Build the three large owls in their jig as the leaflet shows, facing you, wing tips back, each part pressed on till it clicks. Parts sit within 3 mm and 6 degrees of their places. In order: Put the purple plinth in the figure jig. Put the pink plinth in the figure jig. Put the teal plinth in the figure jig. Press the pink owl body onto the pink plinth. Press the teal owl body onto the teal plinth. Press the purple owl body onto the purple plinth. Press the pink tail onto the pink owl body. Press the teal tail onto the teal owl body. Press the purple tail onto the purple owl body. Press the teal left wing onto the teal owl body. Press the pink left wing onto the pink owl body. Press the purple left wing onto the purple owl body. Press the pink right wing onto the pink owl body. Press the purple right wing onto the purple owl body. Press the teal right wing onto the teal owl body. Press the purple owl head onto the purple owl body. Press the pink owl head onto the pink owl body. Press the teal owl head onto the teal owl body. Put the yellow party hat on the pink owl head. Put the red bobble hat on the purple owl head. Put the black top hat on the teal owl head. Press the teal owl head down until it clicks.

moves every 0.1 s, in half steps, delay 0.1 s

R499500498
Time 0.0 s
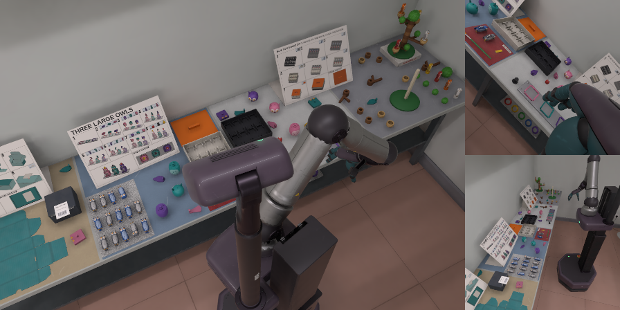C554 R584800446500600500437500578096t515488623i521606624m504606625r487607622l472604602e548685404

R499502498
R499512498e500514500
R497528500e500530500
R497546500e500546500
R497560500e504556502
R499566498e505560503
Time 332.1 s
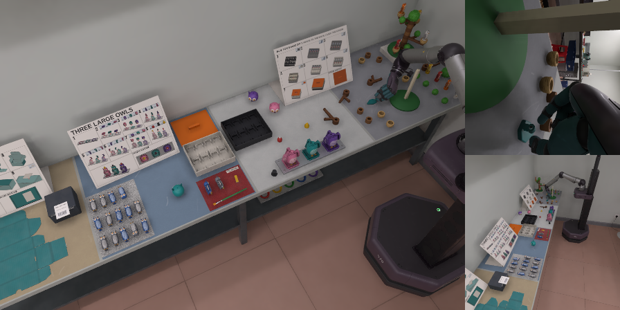C554 R670873603430571494508500400009t515530624i515564625m506544574r490541566l479539559e713777567

R502522499
R502514499
R502508499
hold
hold
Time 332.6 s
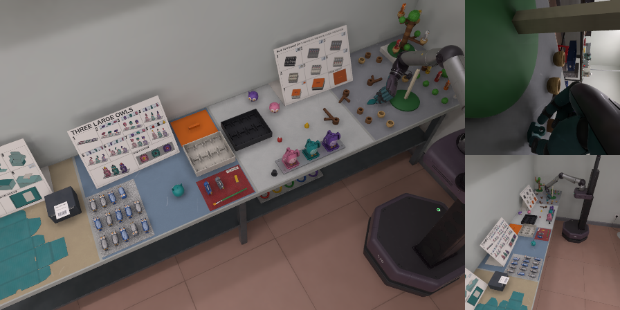C554 R670876603430571494508500400009t515530624i515564625m506544574r490541566l479539559e713779568

hold
Rt500505500i500497500
hold
Ri500497500
Rt500501500i500501500
Rt501505499i501495499m500500499r500500499
Rm500500497r500500497l500500498
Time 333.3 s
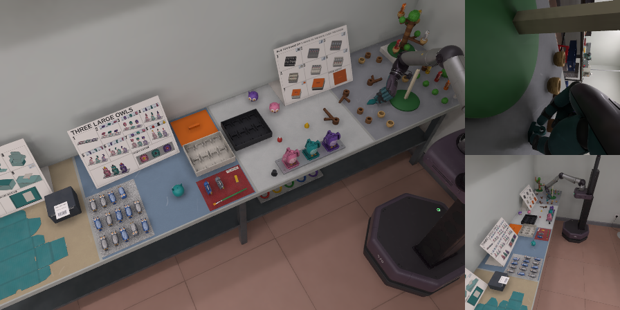C554 R670876603430571494508500400005t515533625i515562625m506544574r490541566l479539559e713779568

Rt501505498
R500496497t500504499m500500497r500500497l500500497
R500492497i500497499m500500497r500500497
R500484497m500500497l501501498
R502474499i500497499m500500497r500501498
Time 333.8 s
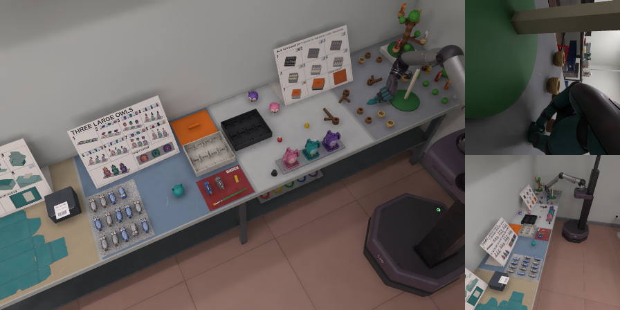C554 R670875603430571494508500400000t515536624i516559625m507544570r490541562l479539556e713779568

R502460499l500501499
R500450500t500503499r500501499l500501499
R500448500
R500456497
R500470497
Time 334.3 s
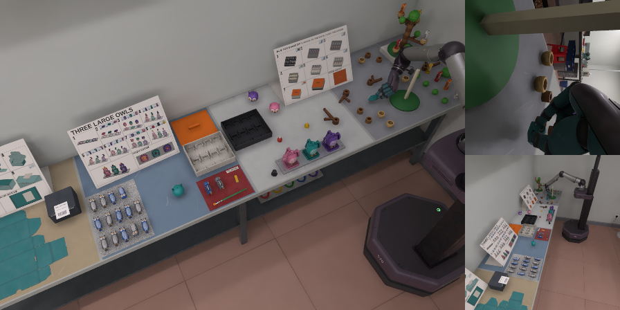C554 R670866603430571494508500400000t515537624i516559625m507544567r490542560l479541554e713772566

hold
hold
hold
hold
R500472497
R498440497500502500500t500502500
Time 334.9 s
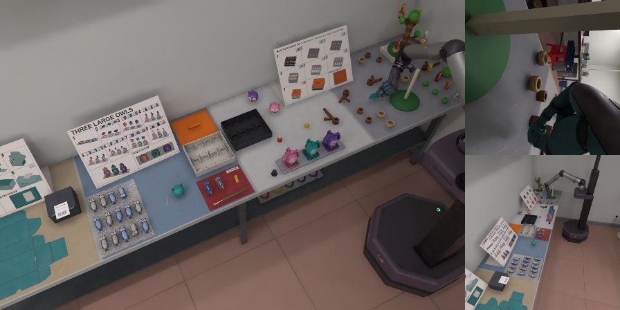C554 R670864603430571494508500400000t515537624i516559625m507544567r490542560l479541554e713770566

R488402489499508498500e506424475
R478378479496514498500
R463368463492522496500
R449368451489532493500
R432380437485542491500
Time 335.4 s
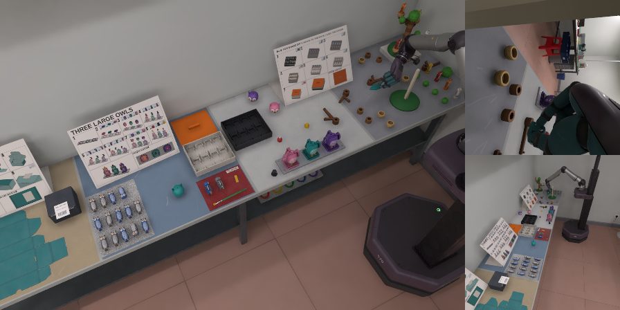C554 R664841598431572500497497400000t515536624i516559625m507544567r490542560l479541554e713750557

R420394425482548494500
R411412417479554496500
R406428414476558499500e495412417
R402444412473562501500e498426420
R401456410470562504500t500504499m500500501
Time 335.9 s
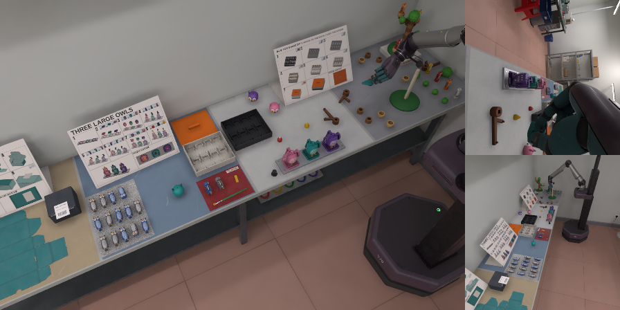C554 R648825585436575513464485408000t515536624i516559625m507544567r490542560l479541554e711733543

R401468410465562505500i500496499
R401476410462562507500t501505498i501496499m500500499
R403484413459560510500i501495499r500500499l500500499
R406488417456560512500m500500498
R408494420452558513500r500500498
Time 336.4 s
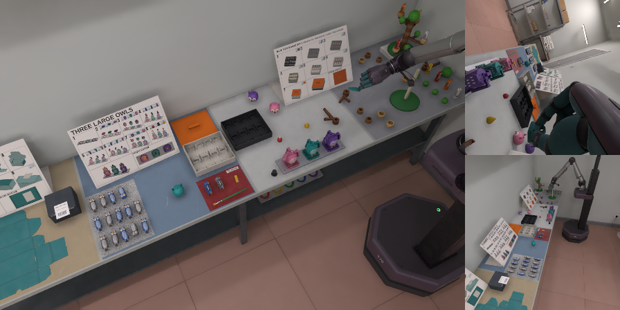C554 R626819566441578521428461442000t515537624i516559625m507544567r490542559l479541554e709721528

R409496421449558513500t500505499m500500499
R413502423446556512500
R416504426445556511500
R418508429442554510500
R420510431442552510500
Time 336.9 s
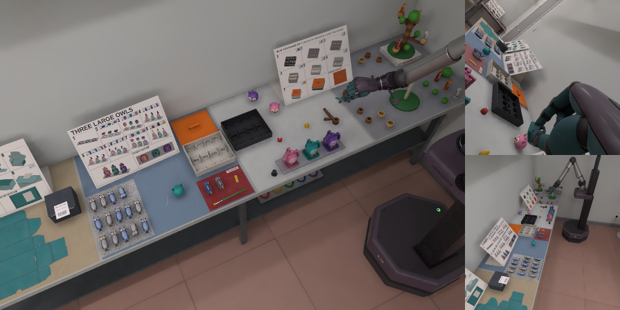C554 R610819552442580515419443487000t515537624i516558625m507544566r490542558l478541553e705721525

R421512433439552510500
R422514434438552509500
R425520434437550507500
R426524436435548505500
R427530438435548505500
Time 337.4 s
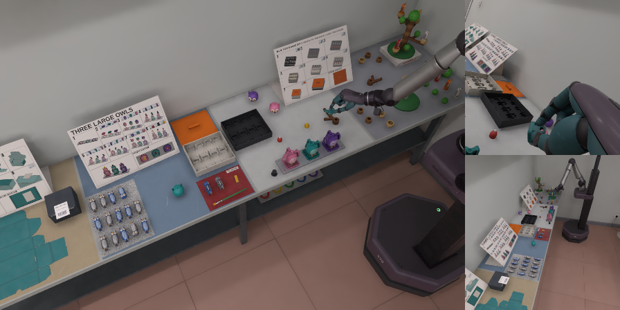C554 R593822538440580500427445541000t515537624i516558625m507544566r490542558l478541553e694723522

R427534440434548504500
R430544441433546502500
R433556441433544499500
R436576446435542498500
R443594451442538498500
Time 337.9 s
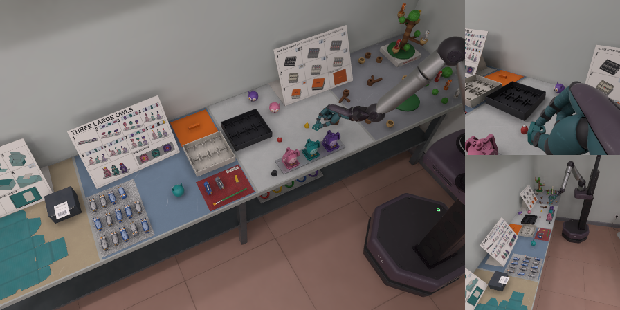C554 R578831525436575483448474581000t515537624i516558625m507544566r490542558l478541553e680729519

R457608462455530498500
R472612474470520498500
R486598486483512498500t501504499
R497578492t501503499i500496499r500500501
R500546497m500500501l500500501
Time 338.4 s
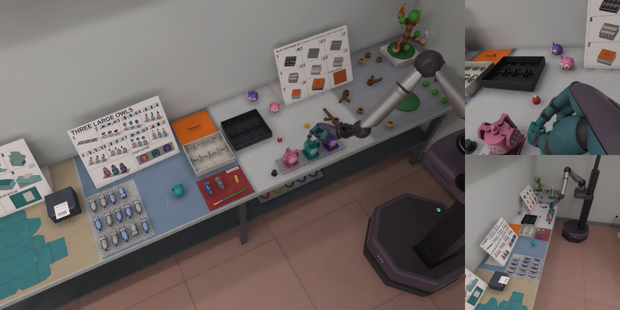C554 R570852518434571475462498593000t515537624i516558625m507544566r490542558l478541553e665744521

Rr500500502
Rm500500502
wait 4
R503496500
hold
hold
R504498499
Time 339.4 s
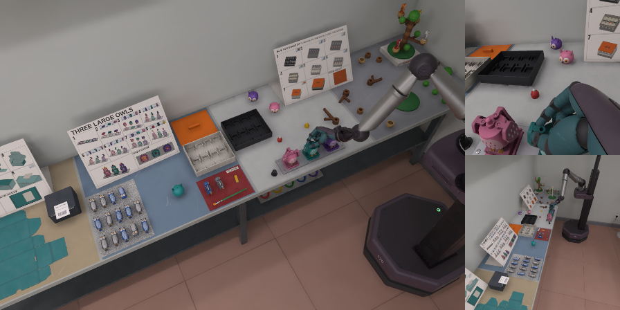C554 R570856518434571475463498593000t515537624i516558625m507544568r490542560l478541554e663749522

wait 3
R503498500504498502500
R504500499510498503500t500504499
R504500499514498504500
R503500498514498504500i501495498m500500499
R502502499r500500499
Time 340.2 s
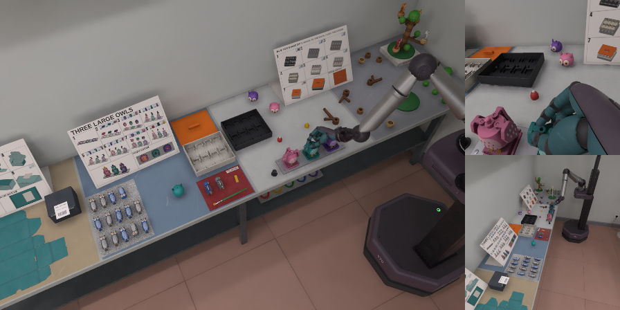C554 R571856518433571478462493592000t515537624i516558625m507544568r490542560l478541554e662750522

R502506499
R500506500
R500506500
hold
hold
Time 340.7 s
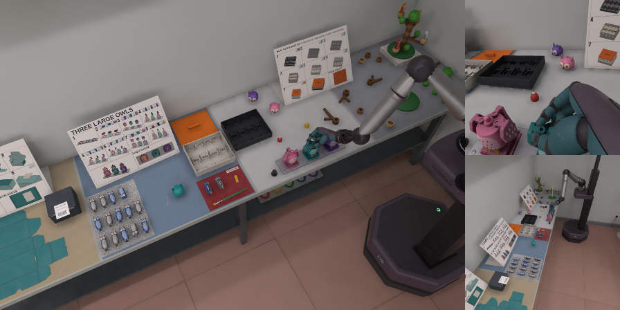C554 R570857519433571479462490592000t515536624i516558625m507544567r490542559l478541554e661751522

hold
R503492500
R504486499
Rt500503499i500497499
R503490498
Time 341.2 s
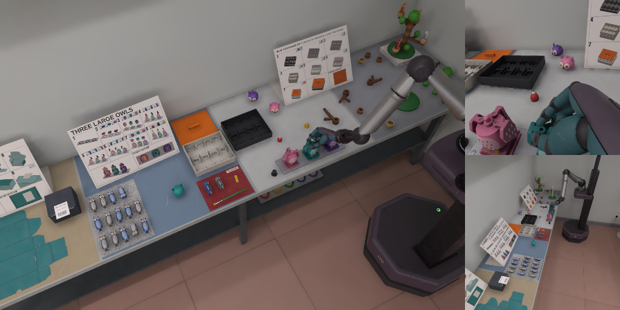C554 R570857519433571479462490592000t515536624i516558625m507544567r490542559l478541554e661750521

Rm500500501r500500501
R502496499
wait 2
R502500499
R502502499497500500500t501504499i501496499
R502506499
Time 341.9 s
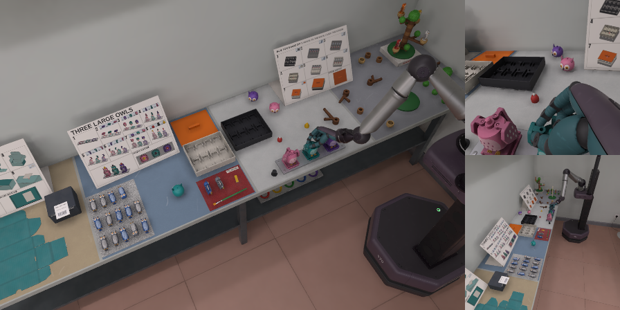C554 R570856519433571479462490592000t515536624i516558625m507544568r490542560l478541554e661750521

R500506500m500500499r499500499
R501506502t500504499
R501504502
R501502502
R500502500
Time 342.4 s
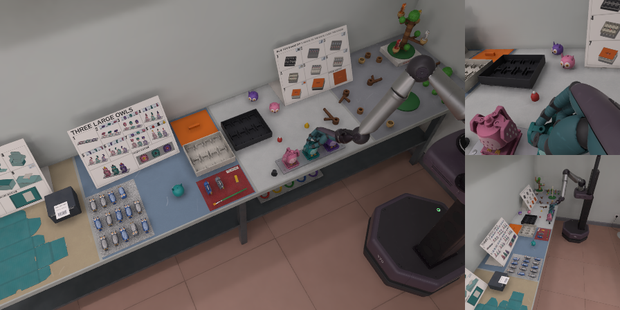C554 R570857519433571478462492592000t515536624i516558625m507544567r490542560l478541554e661751522

Rt500505499i500495499
Rt500506498i500494498m500500499l501500499
Rt500508498i501493498m500500498r500501498
Rt500506498i501494498l500501498
Rt500507498i501493498m500501498r500501498
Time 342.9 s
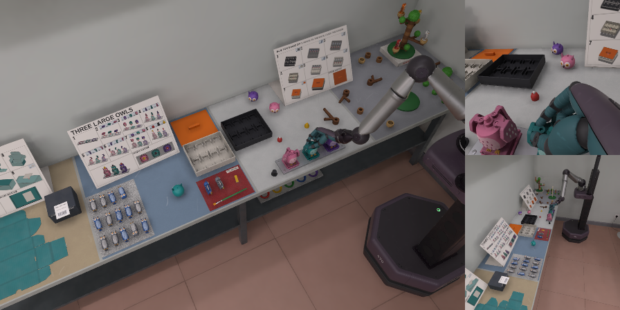C554 R570858519433571478462492592000t516536624i516558625m507544566r490542559l479541554e661751522

Rt500508497i501492497
Rt500504499i501496499m500500499
R503498500t500499500i501500500m500499501r500500501l500499501
Rt500498500i500502500
Rt499497500i499503500
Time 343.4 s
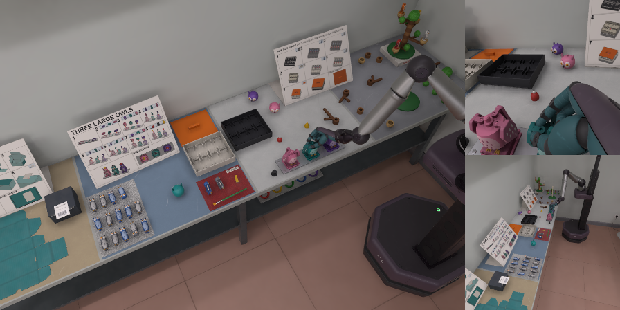C554 R570858519433571478462492592000t516536624i517558625m507544565r490542558l478541553e661751522

Rt499497500i499503500
hold
R502496499496502498500
R502494499489506496500
R500492500485506494500
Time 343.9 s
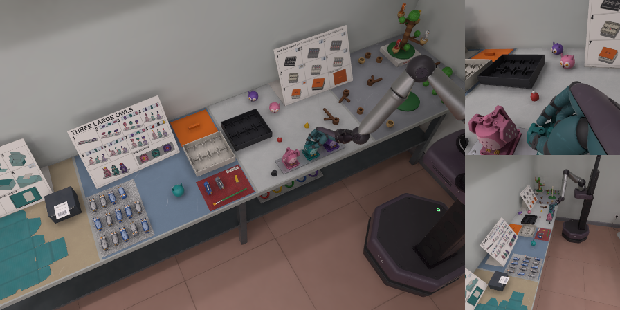C554 R570858519433571478462492592004t516533624i516561625m507544565r490542558l478541553e661751522

Rt500499500m500500502r500499501l501500501
R502496499493502498500t500499500m500498504r500500503l501498503
Rm500498504r500498506
Ri500501500m499498504l501499503
Rm499500502
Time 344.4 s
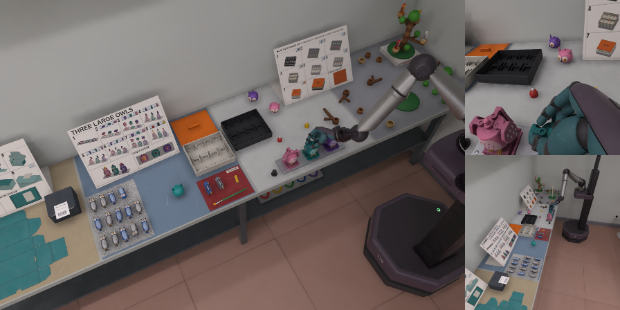C554 R570857519434571475464500593005t515532624i516561625m507542569r490542561l478539556e662750522

Rt499504500i500496500m499502505r500500503l500500503
R503498500t500504500i500496500r500500502
Rt500504500i500496500l500500502
Rt500504500i500495500
Rt500504500
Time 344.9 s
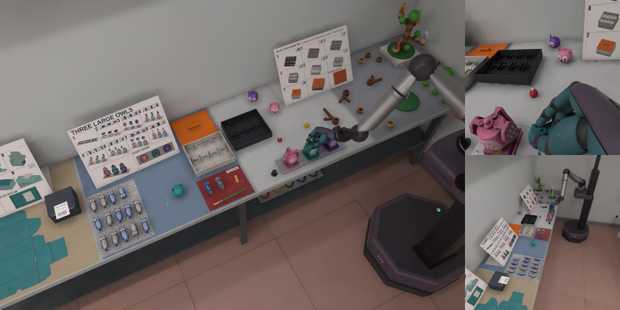C554 R570857519434571475464500593001t515535624i516558625m506544574r490540566l478539559e662750522

R502500499t500499500
R502502499t501504498i501496498m500500499r500500499
R502504499t501509497i502492497m500500497r500500497l501501498
R502504499t501513496i502490496
R503504500m500500497r500500497l501500497
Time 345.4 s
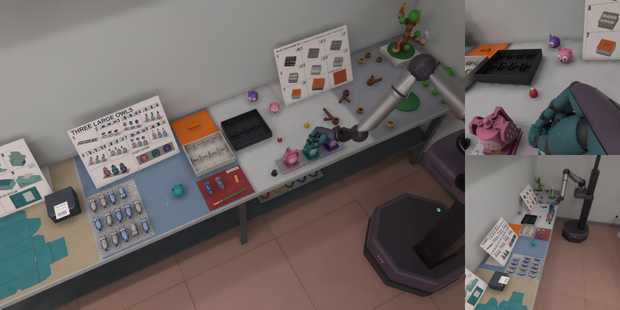C554 R570857519434571475464500593000t516537624i517556625m506544573r490540564l479539558e662750522

Rt500512496i501489496m500500497r500500497l501500498
R503504500500502500500m500500497l500500498
Rm500500497r500500497l500500498
Rm500500497l500500498
R502504499500500500500m500500497r500501497l500501498
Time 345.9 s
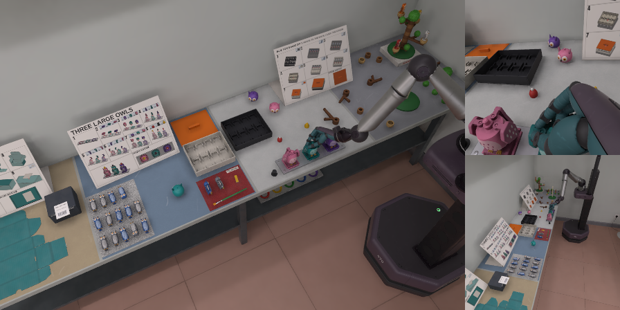C554 R570858519434571476465499594000t516537624i516555625m506544568r490540561l479540555e662750522

hold
Rm500500497r500501497l500501498
hold
Rt500506498i501495498m500500499r500500499
R503502500t501500500i500499500m500500502r500500501l500500501
R503498500t500498500i500502500m500500502
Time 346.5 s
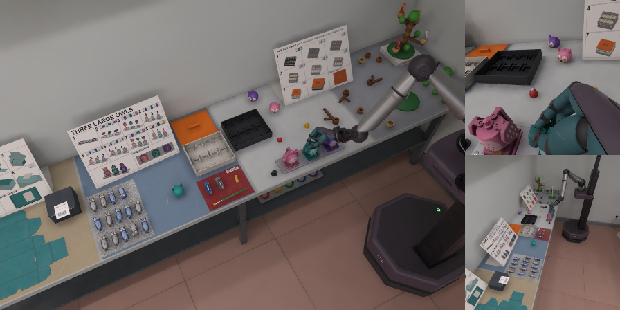C554 R570858519434571476465499594000t516537624i516555625m506544565r490541557l478541552e662750522

R503492500t500496500i499504500
R504490499i499504500
hold
R503494498
R502496499i500502500m500499503r500500503l500500502
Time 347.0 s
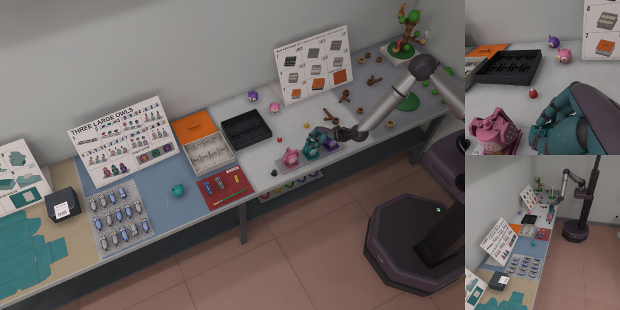C554 R570857519434571476465500594004t516533624i516559625m506544567r490541558l478541553e662749522

Rm500498504r500500504l500500503
Ri500502500m500499504r500499503l501498505
R502494499t499499500m500499503r500500502l501498503
R502472499m500500502r500500502l501499503
R502448499m500500502r500500502
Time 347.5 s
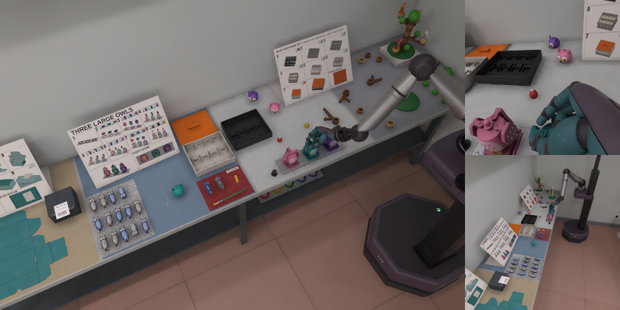C554 R570857519434571476465499594005t516532624i516561625m506543571r490540562l479539558e662749522

R502432499m500501502r500500502
R504434499r500500502l500500501
R504452499
hold
Rr500500501
